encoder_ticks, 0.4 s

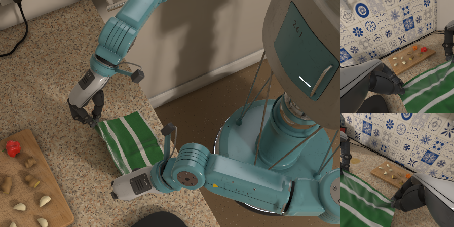R joints 71 19 -52 72 43 -67 47, 667 -84 998, 3 31 -95, 100 0 4, 0, tips 12 40 125, 19 49 125, 4 49 125. L joints 90 27 -86 73 63 -49 60, 667 90 999, 3 -34 -94, -100 0 -4, 0, tips 15 -39 126, 23 -49 125, 5 -50 127. Torso joints 317. Camera 788 434 2094, -24 -37 -90, -88 47 4
2860,2261,1452,2873,2539,1284,2584,0,12,40,125,19,49,125,4,49,125,3067,2354,1067,2879,2770,1486,2735,0,15,-39,126,23,-49,125,5,-50,127,317

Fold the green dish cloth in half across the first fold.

2860,2261,1452,2873,2539,1284,2584,0,17,59,118,19,37,120,5,43,122,3067,2354,1067,2879,2770,1486,2735,0,17,-62,118,20,-36,120,5,-41,123,317
